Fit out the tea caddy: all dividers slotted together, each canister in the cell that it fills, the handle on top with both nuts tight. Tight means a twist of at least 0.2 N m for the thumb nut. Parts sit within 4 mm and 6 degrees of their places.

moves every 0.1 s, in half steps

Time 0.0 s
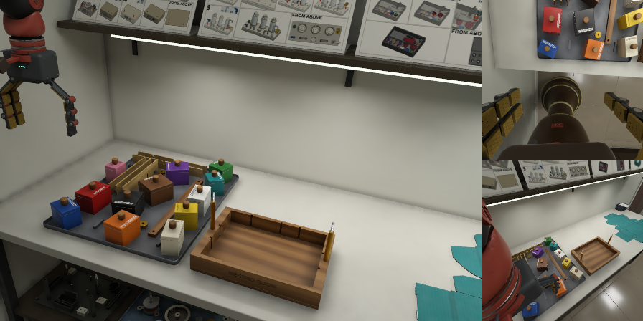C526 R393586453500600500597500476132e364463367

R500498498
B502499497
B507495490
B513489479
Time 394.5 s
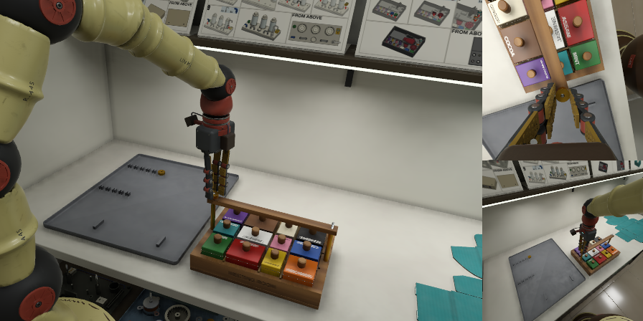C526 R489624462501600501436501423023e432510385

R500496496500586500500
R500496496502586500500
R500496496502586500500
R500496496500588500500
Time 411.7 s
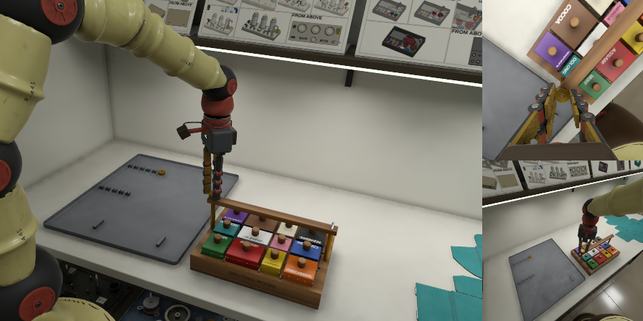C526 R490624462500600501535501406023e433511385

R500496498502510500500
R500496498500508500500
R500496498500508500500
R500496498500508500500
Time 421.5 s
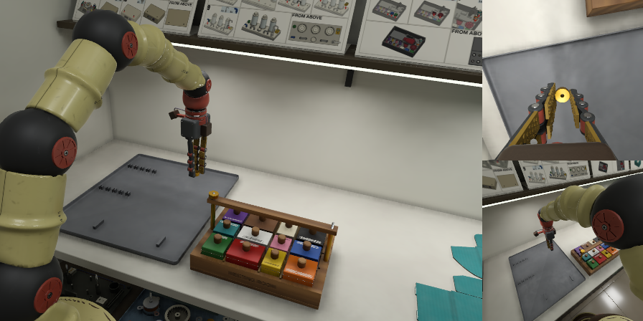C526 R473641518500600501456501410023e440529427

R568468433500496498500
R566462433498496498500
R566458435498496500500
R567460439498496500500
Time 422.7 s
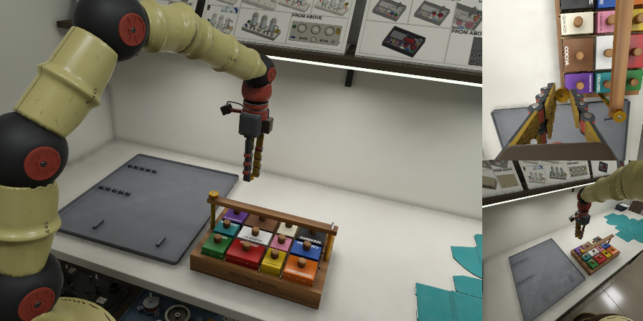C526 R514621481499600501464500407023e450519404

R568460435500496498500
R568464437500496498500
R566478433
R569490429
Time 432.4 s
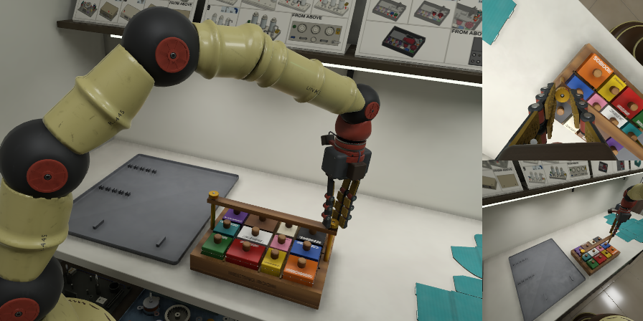C526 R561624436500600500407500464023e471524391

R498496500500534500500
R498496500500528500500
R498496500500516500500
hold
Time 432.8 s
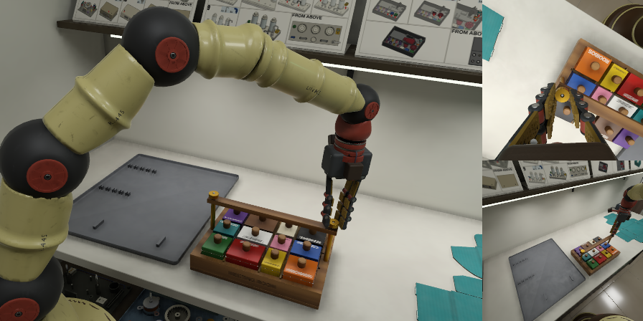C526 R561624436500600500402500482023e471524391

hold
hold
R498496500500520500500
R498496500500546500500
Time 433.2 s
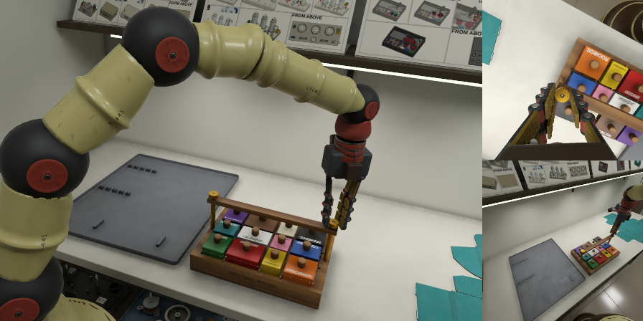C526 R561624436500600500400500491023e471524391

R498496500500564500500
R498496500500566500500
R498496500500566500500
R498496500500564500500
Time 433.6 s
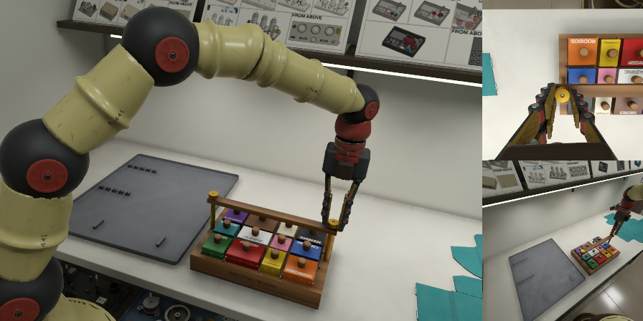C526 R561624436500600500407500536023e471524391

R498496500500546500500
R498496500500522500500
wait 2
R498496500500500500514
hold
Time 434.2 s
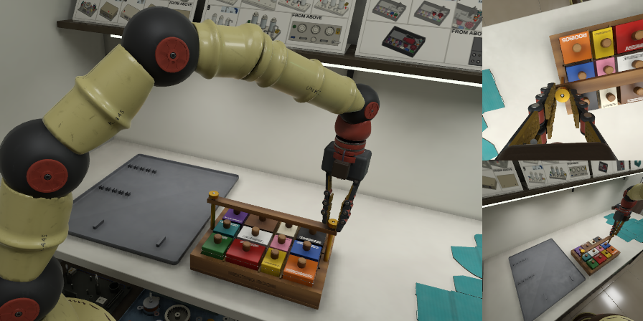C526 R561624436500600500414500550023e471524391

hold
hold
hold
hold
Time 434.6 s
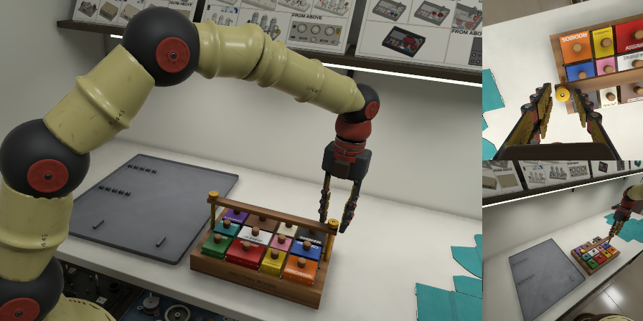C526 R561624436500600500414500550037e471524391

hold
hold
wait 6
R496498500500490500500
R496498498500466500500
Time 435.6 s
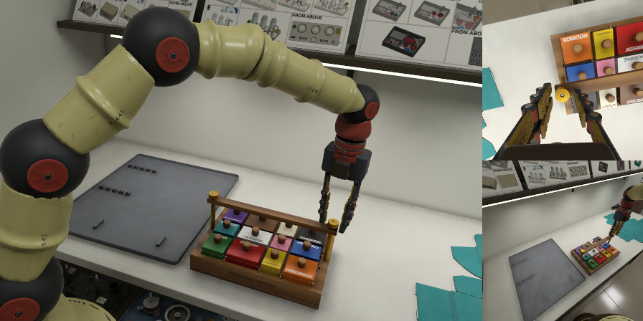C526 R561624436500600500411500546037e471524391

R496496498500446500500
R498496498500436498500
R498496500500432498500
R498496500500432500500
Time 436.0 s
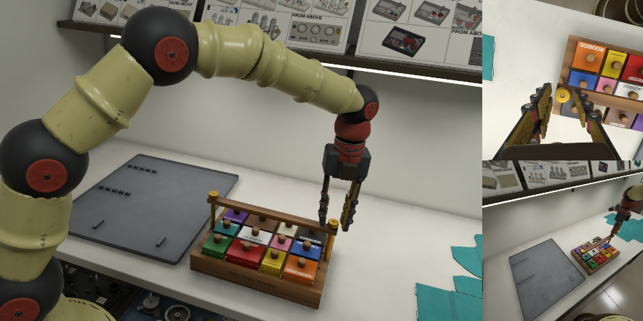C526 R561624436501600500400501503037e471523391

R498496500500434500500
R498498500500434500500
R496498498500434500500
R496496498500434500500
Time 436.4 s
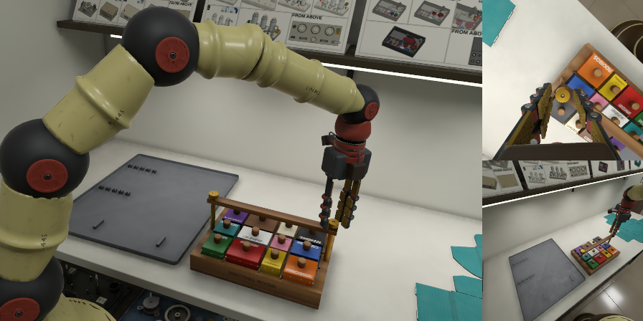C526 R561624436500600500409500458037e471524391

R498496498500434500500
R498496500500432500500
R498496500500432500500
R498496500500434498500
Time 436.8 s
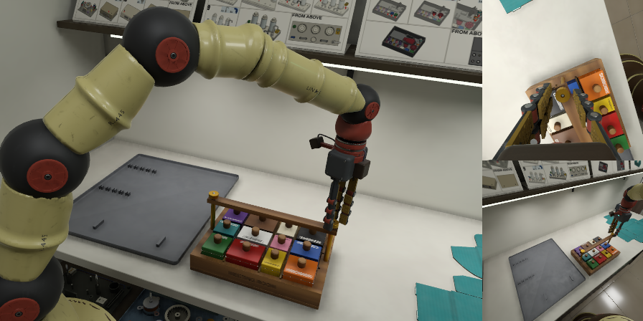C526 R561624436500600501438500422037e471524391

R498496500502434498500
R498496500500434500500
R498496498500434500500
R498498498500434500500
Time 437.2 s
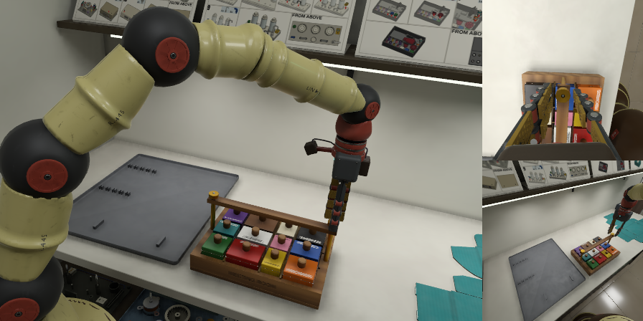C526 R561624436500600501479501402037e471524391

R496498498500432500500
R496496500500432500500
R498496500500434498500
R498496500500434498500
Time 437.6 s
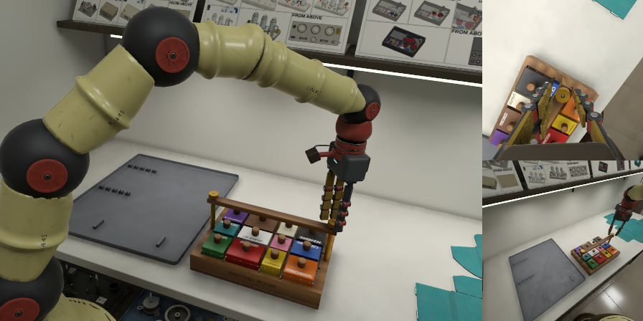C526 R561624436500600501525501403037e471524391

R496498500500434500500
R496496500500434500500
R498496500500434500500
R498496500500432500500
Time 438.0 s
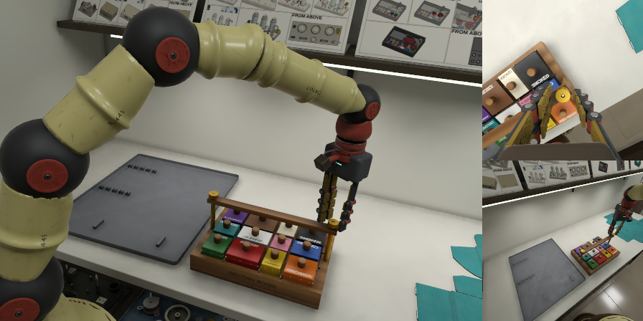C526 R561624436499600501566501425037e471524391

R498498500500432500500
R498498500500444498500
R498496498500468498500
hold
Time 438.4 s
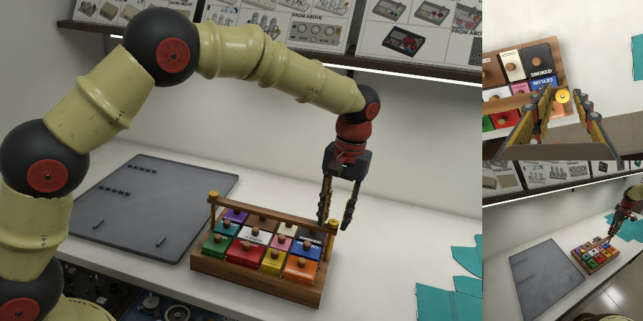C526 R561624436500600501586501450037e471524391

R496496498500498500500
hold
hold
hold
hold
R498496500500500500463
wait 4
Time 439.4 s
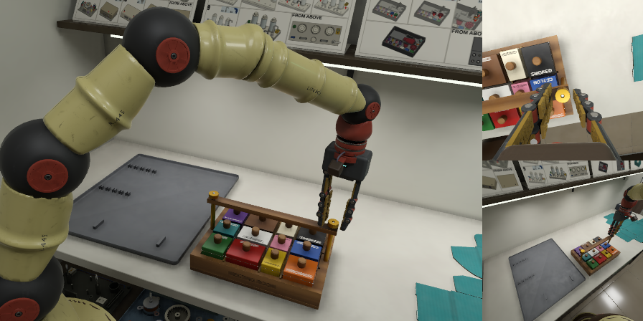C526 R561624436499600501587501450035e471524391

hold
hold
hold
hold
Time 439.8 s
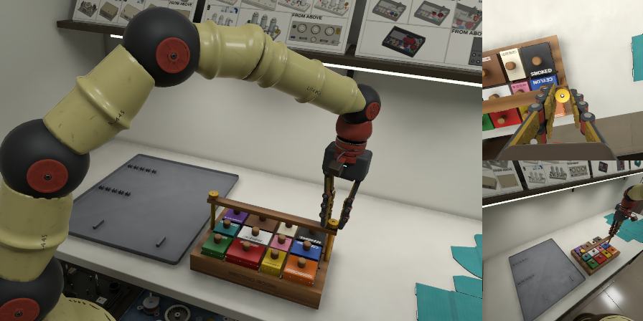C526 R561624436499600501587501450023e471524391

hold
hold
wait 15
R496496500500514500500
R496496500500544500500
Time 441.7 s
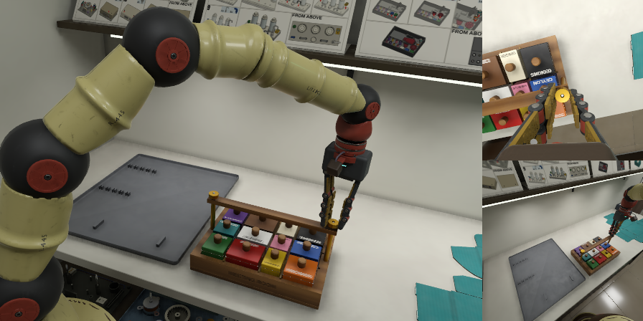C526 R561624436500600501583501445023e471524391

R496496500500572500500
R496496500500584500500
R496496500500586500500
R496496500500586500500
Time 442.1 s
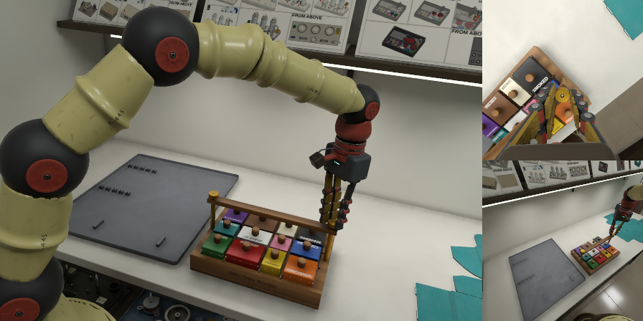C526 R561624436500600501540501408023e471524391

R496496500500586500500
R496496500502586500500
R498496500502586500500
R498496500500586502500
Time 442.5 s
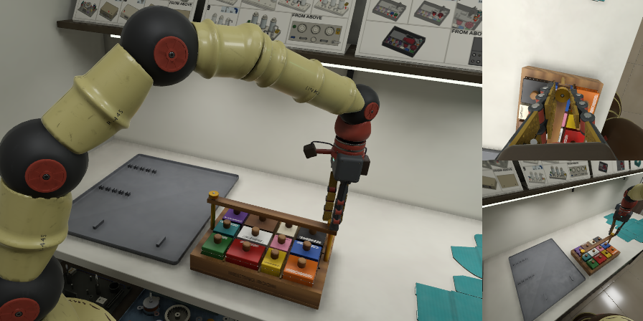C526 R561624436500600501482501402023e470523390

R498496500500586502500
R498496500500586500500
R498496500500586498500
R498496500500586500500
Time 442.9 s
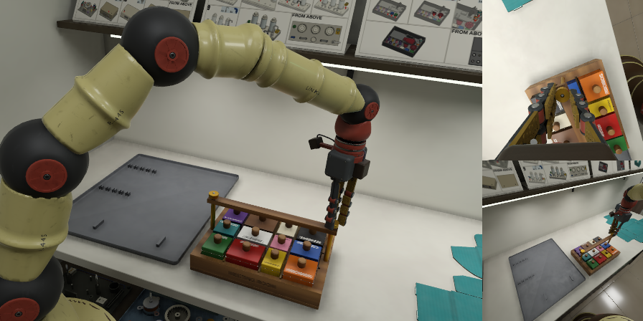C526 R561624436500600501430501429023e471524391

R496496500500586500500
R496496500500586500500
R496496500500586500500
R498496500500586500500
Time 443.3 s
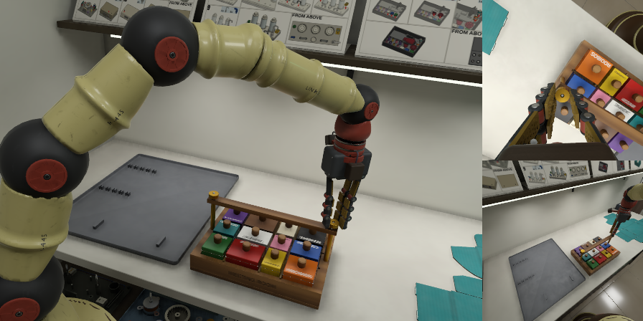C526 R561624436500600501402500481023e471523391

R498496500500586500500
R498496500500586500500
R498496500500586500500
R498496500500574500500
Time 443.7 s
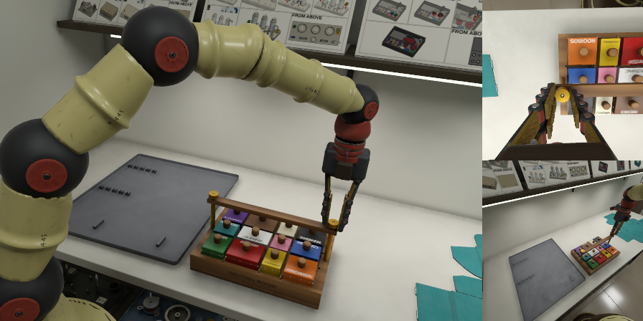C526 R561624436501600500408500539023e471524391

R496496500500544500500
hold
hold
R496496500500500500514
hold
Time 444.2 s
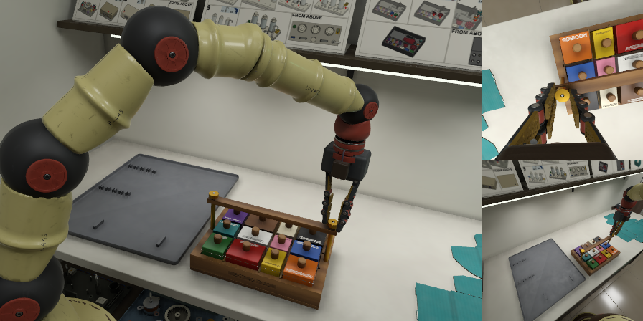C526 R561624436501600500414501550023e470523391

hold
hold
hold
hold
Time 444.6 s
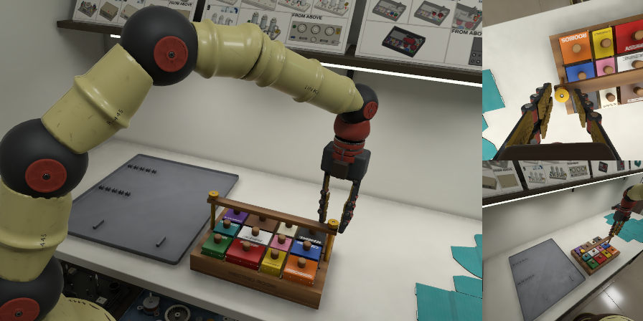C526 R561624436501600500414500550037e470523391

hold
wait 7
R498496500500490500500
R498496498500466500500
R498498498500446498500
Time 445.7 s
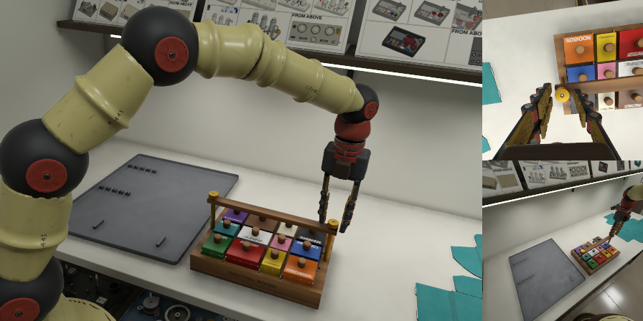C526 R561624436501600500407500537037e471524391

R498498498500436498500
R498496500500432500500
R498496500500432500500
R498496500500434500500
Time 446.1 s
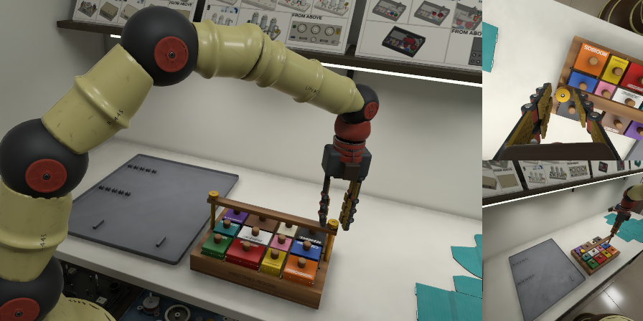C526 R561624436501600501400501492037e471523391

R498496500500434500500
R498496500500434500500
R498498498500434500500
R498498498500434500500
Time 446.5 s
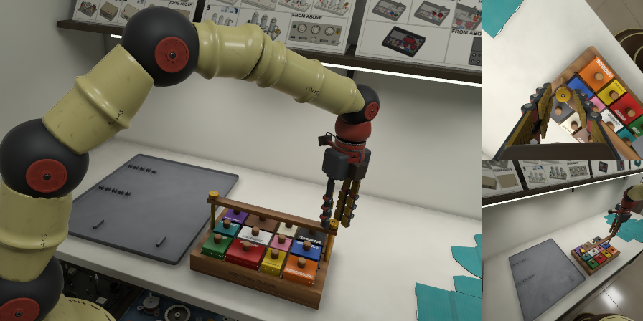C526 R561624436500600501414501448037e471524391

R498496498500432500500
R496496500500432498500
R496496500500434498500
R496496498500434500500
